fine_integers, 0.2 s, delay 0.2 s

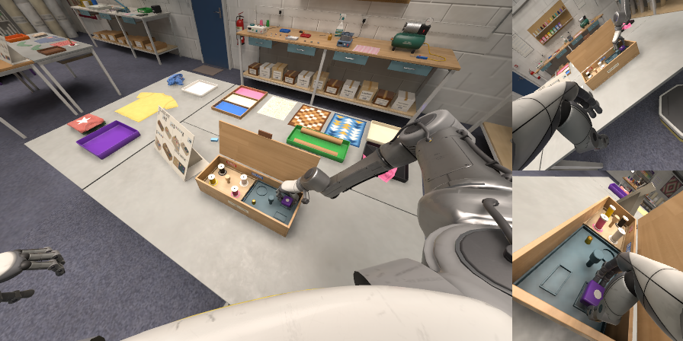R 513 -250 85, -9 -10 -99, 68 72 -14, 44, tips 14 21 134, 26 80 135, 7 81 135, -11 46 60. L 287 485 339, 0 0 -100, -71 71 0, 42, tips 14 -21 134, 25 -80 135, 7 -80 135, -11 -81 131. Base. Head -12 50. Camera 129 -14 833, 62 -13 -77, -20 -98 0
51306,-25046,8477,-11340,-28703,1960,4375,1367,2054,13373,2605,8041,13508,737,8058,13519,-1069,4636,6017,28719,48468,33928,11990,-29028,-51,4249,1375,-2137,13434,2451,-8022,13535,662,-7991,13515,-1123,-8101,13131,0,0,0,-2009,8795

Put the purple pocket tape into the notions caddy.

51279,-25073,8196,-11352,-28711,1956,2894,867,3154,13173,2541,7477,13417,703,7599,13363,-1067,4639,6010,28707,48473,33926,11991,-29031,-58,4241,1361,-2149,13433,2447,-8020,13537,660,-7996,13511,-1120,-8056,13126,0,-1,0,-1999,8795
